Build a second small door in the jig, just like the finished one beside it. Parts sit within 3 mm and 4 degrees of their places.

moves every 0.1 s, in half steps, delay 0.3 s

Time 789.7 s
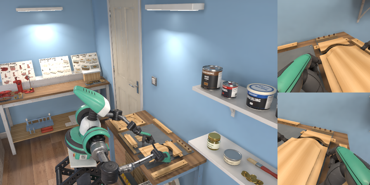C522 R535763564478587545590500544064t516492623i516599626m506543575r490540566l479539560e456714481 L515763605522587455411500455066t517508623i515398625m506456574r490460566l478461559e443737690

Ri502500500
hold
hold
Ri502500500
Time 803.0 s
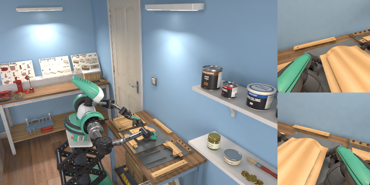C522 R515762628477587544588500547064t518492623i515597626m506543575r490540566l479539560e439714543 L494762669524587456412500452064t516508623i516401625m506456574r490460566l478461559e419736751

R500510506 L503510499
R498510506 L501510498
R497510503 L501512498i502502501
R497510503 L501512496
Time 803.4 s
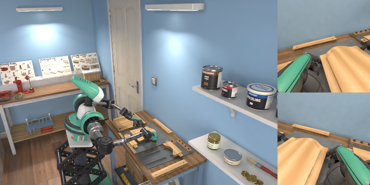C522 R516764629477587544588500547064t518492623i515597626m506543575r490540566l479539560e440715544 L496764669524587456412500452064t516508623i516401625m506456574r490460566l478461559e418737751

R497508503 L501510496i502502501
R498506506 L499506496
R498502506 L499504497
R497502503
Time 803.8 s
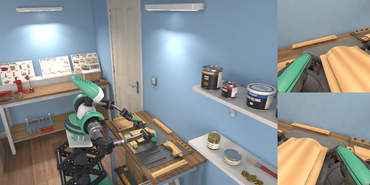C522 R517767629477587544588500547064t518492623i515597626m506543575r490540566l479539560e441715544 L496767669524587456412500452064t516508623i516402626m506456574r490460566l478461559e418739751

hold
R499502502 L498500499
Li501501500
R499502502 L500500500
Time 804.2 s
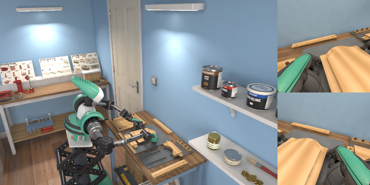C522 R517768629477587544588499547064t518492623i516597626m506543575r490540566l479539560e441715544 L496768669524587456412500452064t517509623i516402626m506456574r490460566l478461559e417739751

R500502500 L499500502
Ri501499500 L497500501
R500500500t499498500 L497500501
R501500498
